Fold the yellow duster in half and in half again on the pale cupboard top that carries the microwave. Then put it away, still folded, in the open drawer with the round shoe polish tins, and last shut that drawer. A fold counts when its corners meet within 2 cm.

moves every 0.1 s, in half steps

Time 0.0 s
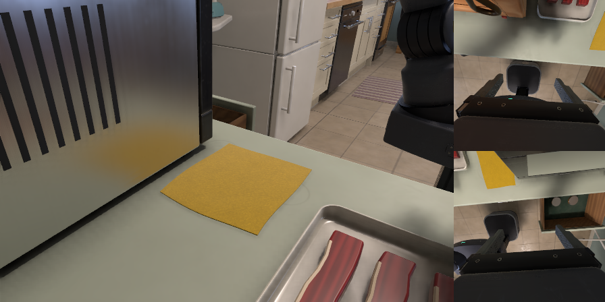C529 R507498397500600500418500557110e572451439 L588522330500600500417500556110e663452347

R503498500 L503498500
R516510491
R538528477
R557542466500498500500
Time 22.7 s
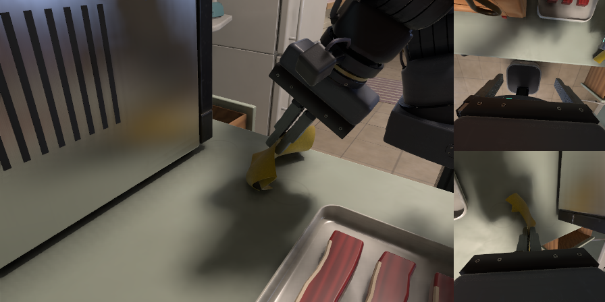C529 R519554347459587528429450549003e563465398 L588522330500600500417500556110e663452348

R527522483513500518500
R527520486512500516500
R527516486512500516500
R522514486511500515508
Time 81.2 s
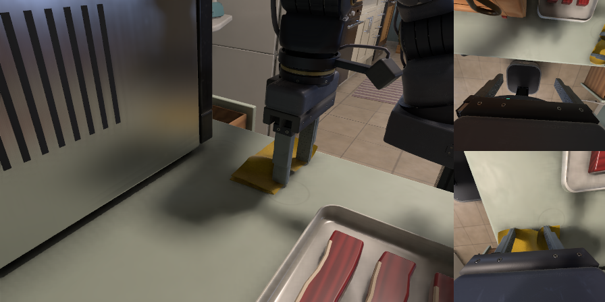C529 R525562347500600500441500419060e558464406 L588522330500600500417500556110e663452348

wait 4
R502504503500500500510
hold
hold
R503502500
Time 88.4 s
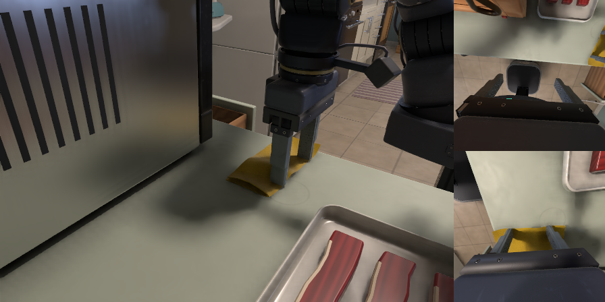C529 R525562347500600500441500419071e558464407 L588522330500600500417500556110e663452348

hold
hold
R503504500
R501504502500500500495
R501502502
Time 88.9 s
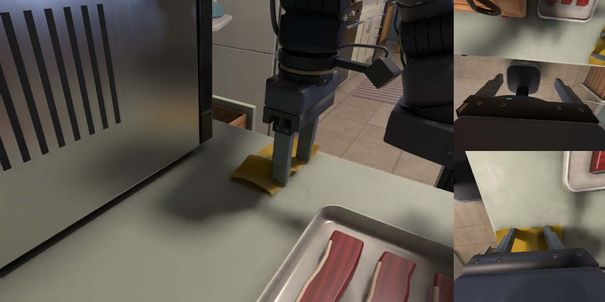C529 R525562347500600500441500419061e558464407 L588522330500600500417500556110e663452348

hold
hold
R503502500500500500495
hold
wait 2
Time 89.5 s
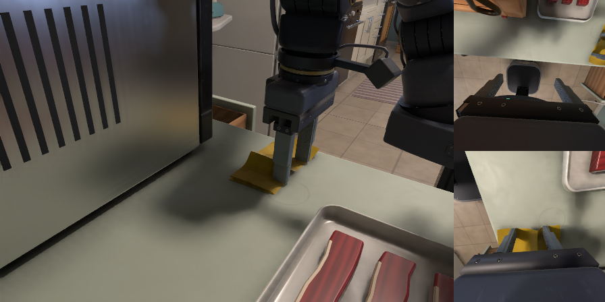C529 R525562347500600500441500419056e558464407 L588522330500600500417500556110e663452348

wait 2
R504504502499500498511
R503502500
R503502500500500500500
hold
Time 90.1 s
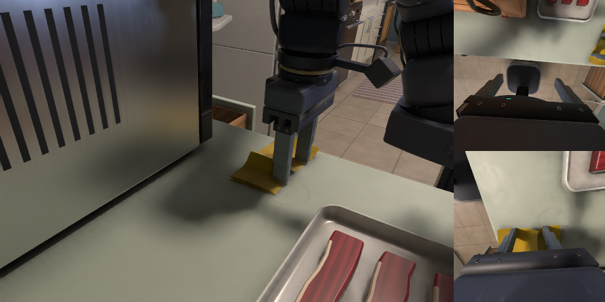C529 R525562347500600500441500419061e558464407 L588522330500600500417500556110e663452348

hold
hold
R502502503500500500510
hold
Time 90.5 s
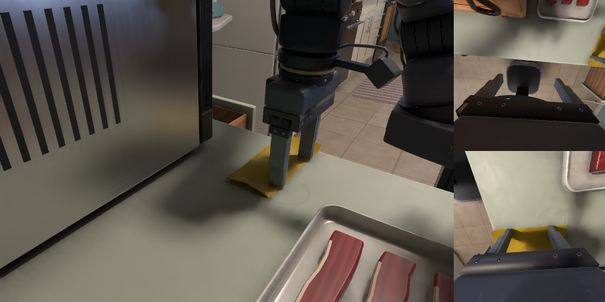C529 R525562347500600500441500419077e558464407 L588522330500600500417500556110e663452348

hold
hold
R501504502500500500503
R503502500
R503498500500500500497
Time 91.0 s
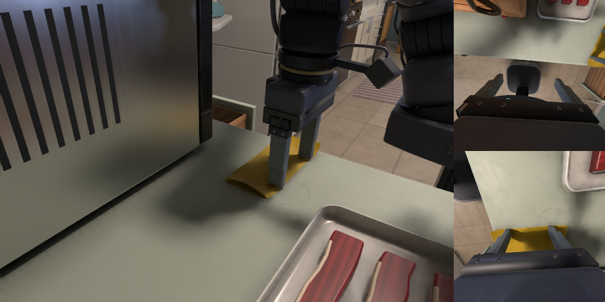C529 R525562347500600500441500419079e558464407 L588522330500600500417500556110e663452348

R501488502
R498480504499500498490
R490478507499496498472
R483486510500496500460
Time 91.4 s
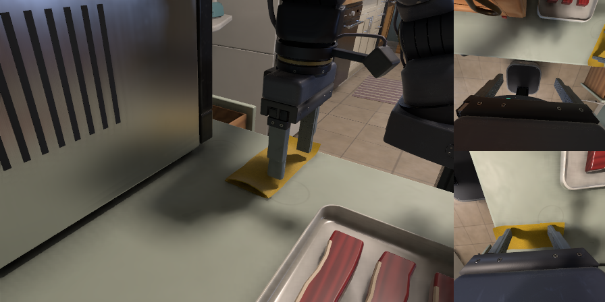C529 R524559348500600500442500419076e559464408 L588522330500600500417500556110e663452348

R478494514500498500463
R482502513
R493508508
R500512503
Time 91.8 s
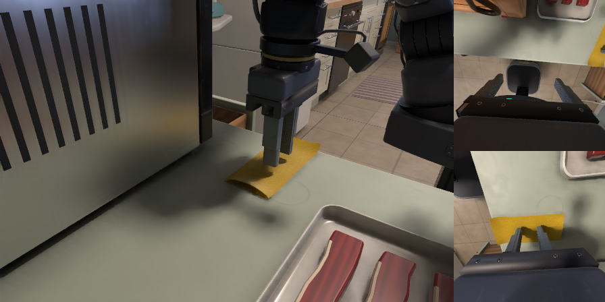C529 R520559350501600500443500418032e557464409 L588522330500600500417500556110e663452348

R503512500
R503510500
R503508500
R503506500
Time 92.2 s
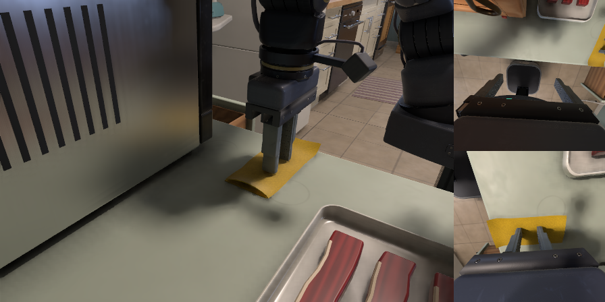C529 R520562350501600500443500418032e557465408 L588522330500600500417500556110e663452348

R503504500
hold
hold
R512504516
R522504531
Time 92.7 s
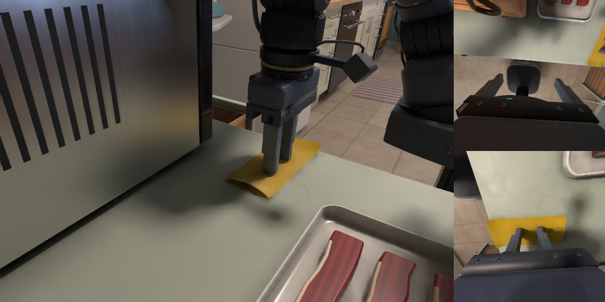C529 R520562351500600500443500418032e557465409 L588522330500600500417500556110e663452348

R531504542
R533504545
R534504547
R534504547
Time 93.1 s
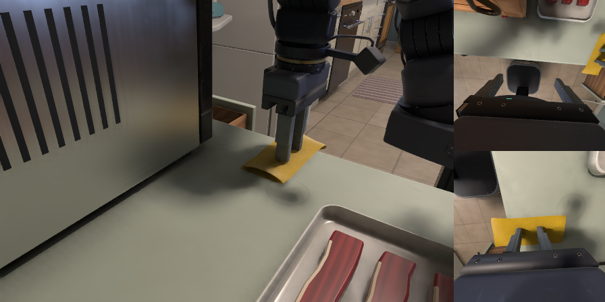C529 R525562358500600499443499418032e560460416 L588522330500600500417500556110e663452348

R532504544
R527504540498500501500
R517506527489500508500
R509506513479500515500
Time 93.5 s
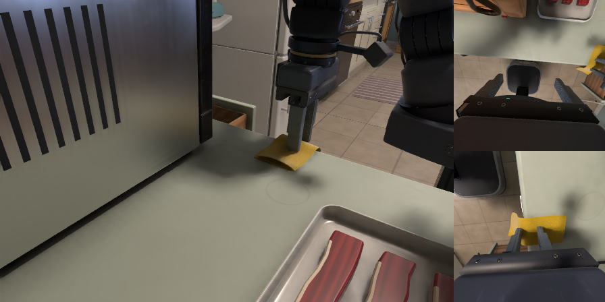C529 R531562366497600496443495418032e565456423 L588522330500600500417500556110e663452347

R504508505474500519500
R504508502471500521500
R504508502470500520500
R501508502470500520500
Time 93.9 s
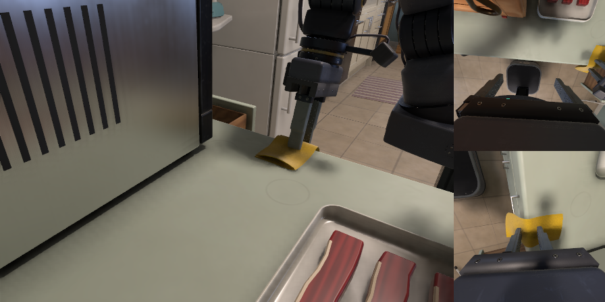C529 R531563366483595475446470421032e569453430 L588522330500600500417500556110e663452347

R501508502470500520500
R500508500471500521500
R502508499470500520500
R502508496473500517500
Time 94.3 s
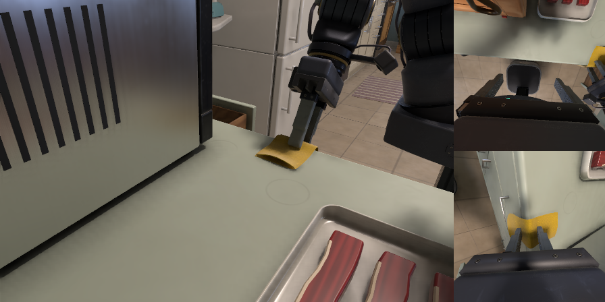C529 R531564366469584456452446431032e573451430 L588522330500600500417500556110e663452347

R502504496483500510500
R502502499494500505500
hold
R502502499
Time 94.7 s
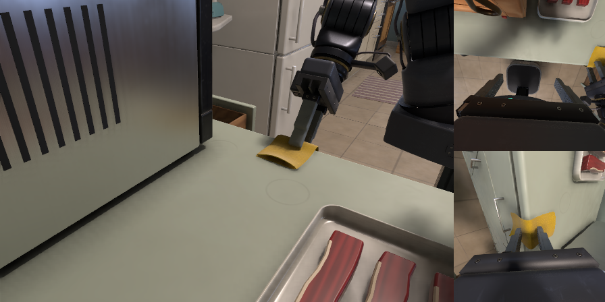C529 R531564366465579449455438435032e576450426 L588522330500600500417500556110e663452347

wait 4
R502502499500500500496
hold
hold
hold
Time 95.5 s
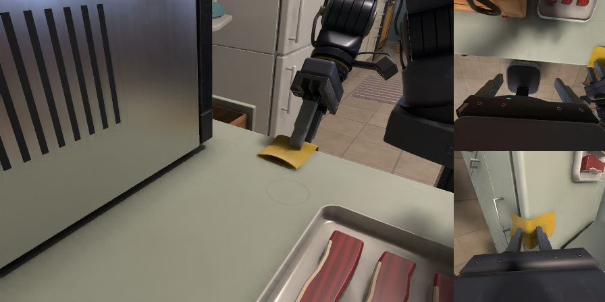C529 R531564366465578449456438435029e576450425 L588522330500600500417500556110e663452347

R502504499502500499496
hold
R502504499502500499496
hold
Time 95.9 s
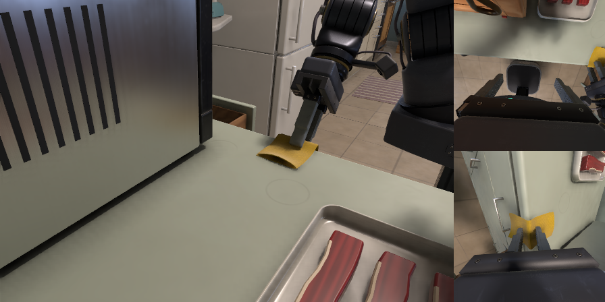C529 R531564366465579449456438435025e576450426 L588522330500600500417500556110e663452347

hold
hold
R502506499500500500496
hold
hold
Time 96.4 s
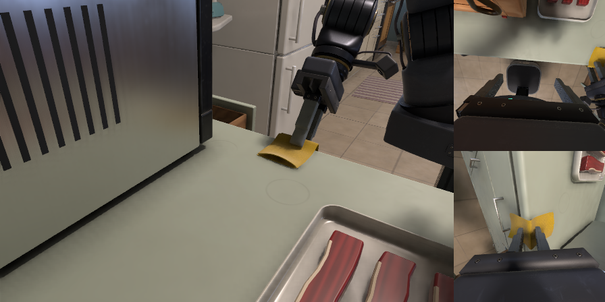C529 R531564366465578449456438435024e576450425 L588522330500600500417500556110e663452347

R502504499
R502502499502500499496
R502500499
R502500499502500499496
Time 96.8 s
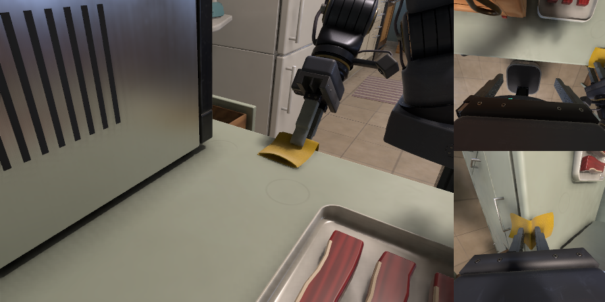C529 R531563366465579449456438435022e577449426 L588522330500600500417500556110e663452347

R503500500
R502500499499500498496
R503500500
R500500500500500500496
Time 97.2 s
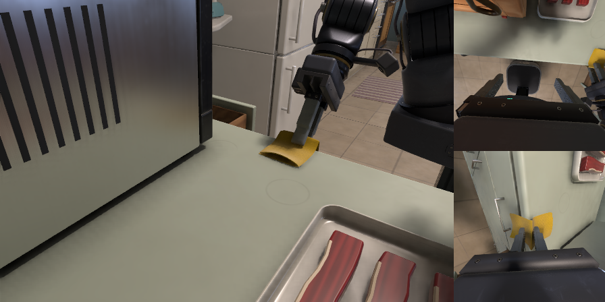C529 R531563367466579449455439435016e576449427 L588522330500600500417500556110e663452347

R501500502
R501500502500500500496
hold
R503500500500500500497
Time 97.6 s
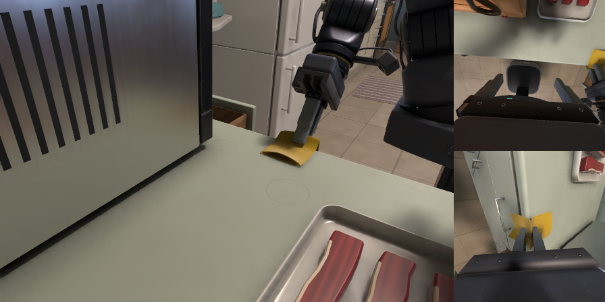C529 R531563367466579449456439435013e577449428 L588522330500600500417500556110e663452347

hold
R503500500500500500497
hold
R501500502500500500497
hold
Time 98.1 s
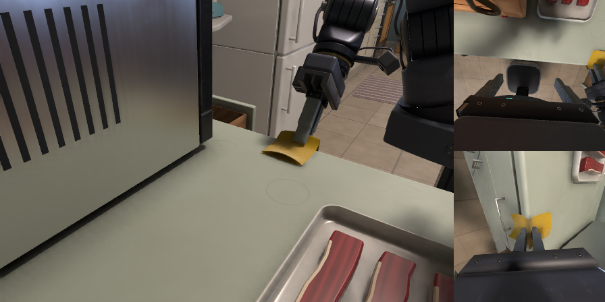C529 R531563367465579449456438435011e577449429 L588522330500600500417500556110e663452347

hold
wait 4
R503500500
R504498502
hold
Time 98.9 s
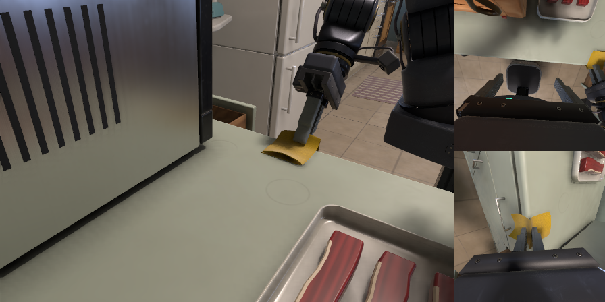C529 R532562367465579449456438435010e577449429 L588522330500600500417500556110e663452347

R502498503
hold
R504496502
R504496502
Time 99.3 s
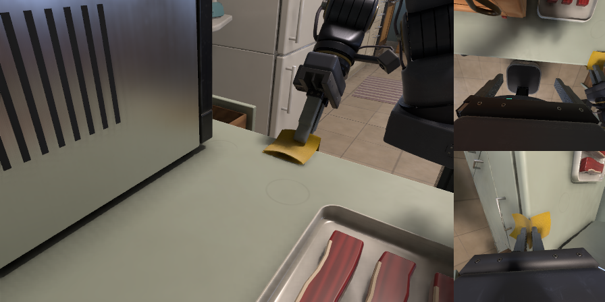C529 R532562368466579449456439435010e577449430 L588522330500600500417500556110e663452347

hold
hold
hold
R503498500500502500497
R503498500500502500506
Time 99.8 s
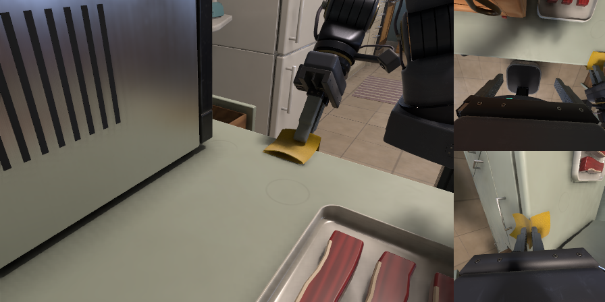C529 R532562368465579449455439435010e578449430 L588522330500600500417500556110e663452347

hold
hold
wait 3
R500498500498498501490
hold
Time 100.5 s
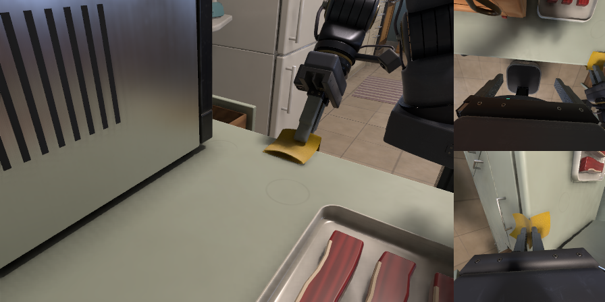C529 R532562368465579449455438435010e578449430 L588522330500600500417500556110e663452347

R503498500500500500500
hold
hold
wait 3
R502496499498500501506
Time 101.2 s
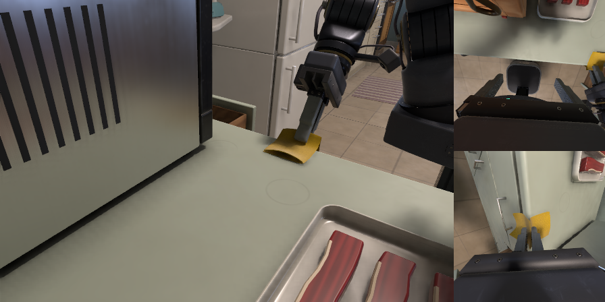C529 R532562368466579449455439435008e578449430 L588522330500600500417500556110e663452347

R503494500
R502494503
R504494505
R505494504500500500506
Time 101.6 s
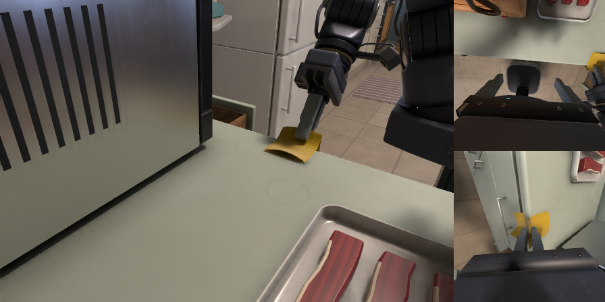C529 R532561369465579449455438435009e578449431 L588522330500600500417500556110e663452347

R505492504
R505492504
R505490504
R505488504
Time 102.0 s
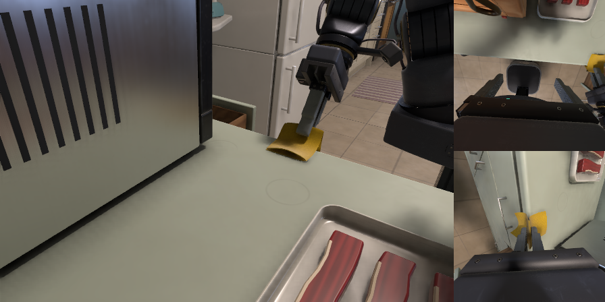C529 R533560369465579449455438435009e579448434 L588522330500600500417500556110e663452347

R504488502
R502492503
hold
hold
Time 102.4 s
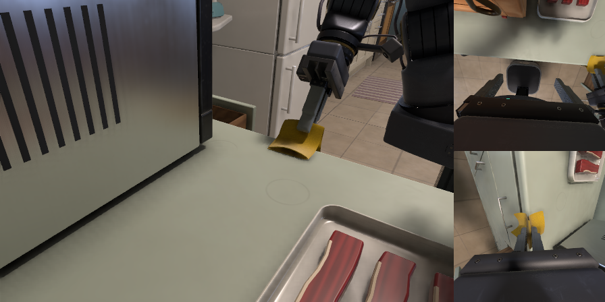C529 R533559370465579449455438435009e580448436 L588522330500600500417500556110e663452347

hold
hold
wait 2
R502488499505500496500
R500474497510500493500
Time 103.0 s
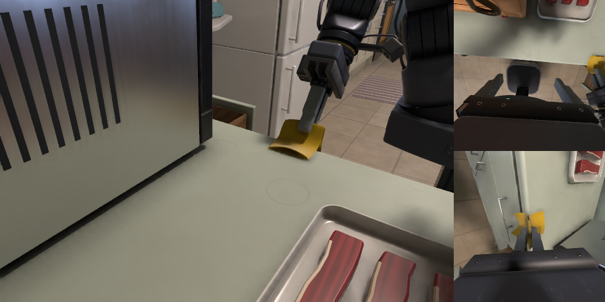C529 R533558370466579449455439435009e580448438 L588522330500600500417500556110e663452347

R500466500512500493500
R504462495515500489500
R502452489521500485500
R497448482527500480500
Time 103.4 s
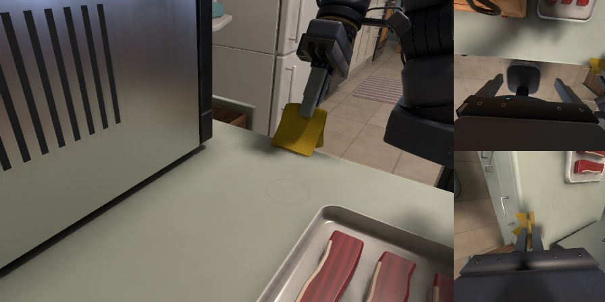C529 R533550369473587460450452428009e581448443 L588522330500600500417500556110e663452347

R493452473530500480500
R488460464530500480500
R484468457529500479500
R478478449527500480500
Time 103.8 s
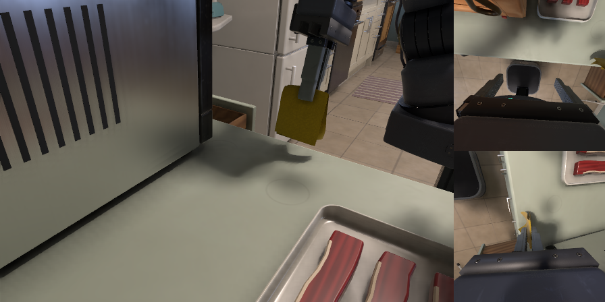C529 R530542363485596477445473421009e575450433 L588522330500600500417500556110e663452347

R473486443527500483500e438534412
R472492441524500485500
R473498450519500489500
R483498463513500491500
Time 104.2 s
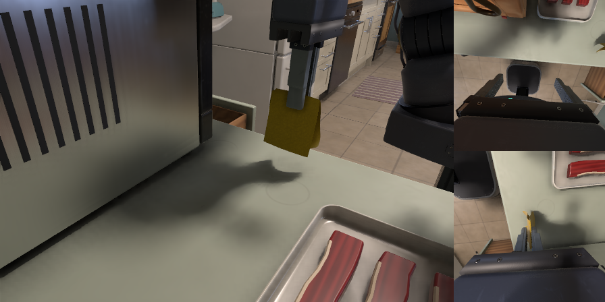C529 R524539349498600497443497418008e564458416 L588522330500600500417500556110e663452348

R493498483
hold
hold
hold
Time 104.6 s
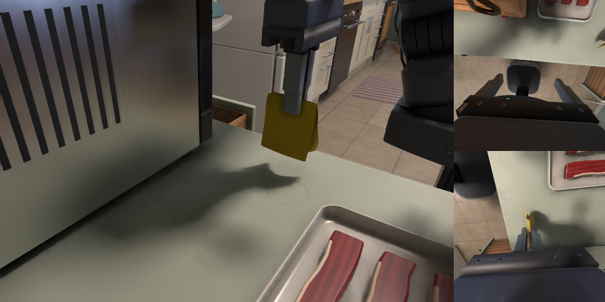C529 R523539347500600500443500418008e562460412 L588522330500600500417500556110e663452348

hold
hold
hold
R503498500
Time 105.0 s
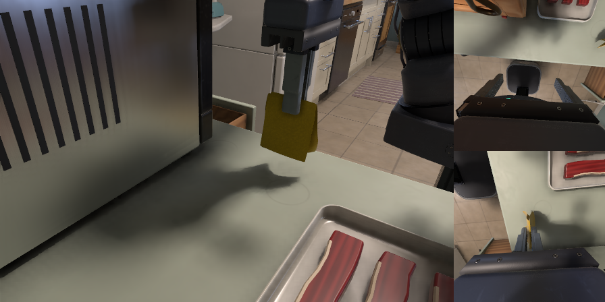C529 R523540347500600500443500418008e562460412 L588522330500600500417500556110e663452348

hold
hold
hold
hold
